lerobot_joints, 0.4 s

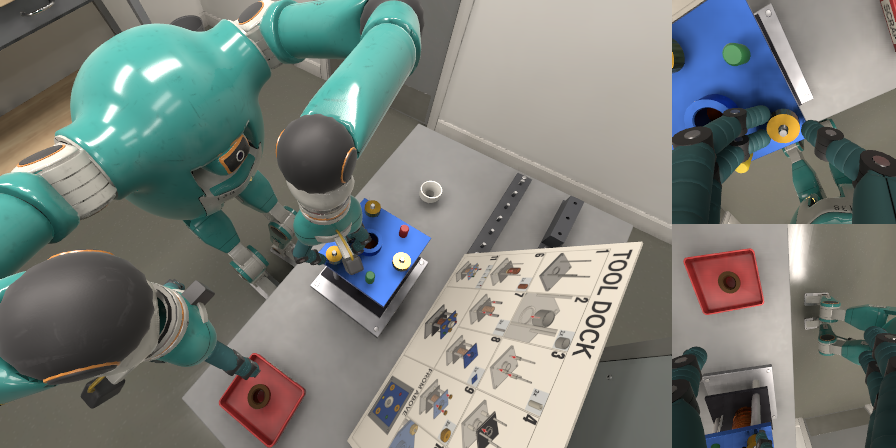R joints 140 82 -84 102 125 -107 -125, 437 -249 227, -17 1 -99, -99 1 17, 126, tips 0 -76 145, 12 74 146, -12 74 147. L joints 137 34 -76 80 -71 97 -43, 488 -53 179, 1 0 -100, -50 -87 0, 26, tips 0 23 145, 12 -20 147, -12 -19 147. Torso joints 363. Base. Camera 626 -184 634, -32 34 -88, 79 61 -6
{"right_j1.pos": 140.5, "right_j2.pos": 82.1, "right_j3.pos": -84.4, "right_j4.pos": 101.7, "right_j5.pos": 124.5, "right_j6.pos": -107.3, "right_j7.pos": -125.4, "right_grip.pos": 100, "right_thumb_x.pos": 0.0, "right_thumb_y.pos": -75.7, "right_thumb_z.pos": 145.0, "right_index_x.pos": 11.5, "right_index_y.pos": 74.2, "right_index_z.pos": 146.3, "right_middle_x.pos": -11.5, "right_middle_y.pos": 73.6, "right_middle_z.pos": 146.9, "left_j1.pos": 136.6, "left_j2.pos": 34.3, "left_j3.pos": -75.7, "left_j4.pos": 79.8, "left_j5.pos": -70.9, "left_j6.pos": 97.3, "left_j7.pos": -43.0, "left_grip.pos": 20, "left_thumb_x.pos": 0.0, "left_thumb_y.pos": 23.5, "left_thumb_z.pos": 145.0, "left_index_x.pos": 11.5, "left_index_y.pos": -19.7, "left_index_z.pos": 146.7, "left_middle_x.pos": -11.5, "left_middle_y.pos": -18.8, "left_middle_z.pos": 146.7, "t1.pos": 363.0, "forward.pos": 0.0, "left.pos": 0.0, "turn_left.pos": 0.0}

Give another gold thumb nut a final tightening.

{"right_j1.pos": 140.4, "right_j2.pos": 82.1, "right_j3.pos": -84.5, "right_j4.pos": 101.7, "right_j5.pos": 124.5, "right_j6.pos": -107.2, "right_j7.pos": -125.4, "right_grip.pos": 100, "right_thumb_x.pos": 0.0, "right_thumb_y.pos": -75.4, "right_thumb_z.pos": 145.1, "right_index_x.pos": 11.5, "right_index_y.pos": 74.2, "right_index_z.pos": 146.4, "right_middle_x.pos": -11.5, "right_middle_y.pos": 73.5, "right_middle_z.pos": 147.0, "left_j1.pos": 140.2, "left_j2.pos": 34.4, "left_j3.pos": -77.8, "left_j4.pos": 77.2, "left_j5.pos": -67.7, "left_j6.pos": 97.8, "left_j7.pos": -25.9, "left_grip.pos": 27, "left_thumb_x.pos": 0.0, "left_thumb_y.pos": 25.6, "left_thumb_z.pos": 145.0, "left_index_x.pos": 11.5, "left_index_y.pos": -25.3, "left_index_z.pos": 147.0, "left_middle_x.pos": -11.5, "left_middle_y.pos": -25.5, "left_middle_z.pos": 146.4, "t1.pos": 363.3, "forward.pos": 0.0, "left.pos": 0.0, "turn_left.pos": 0.0}
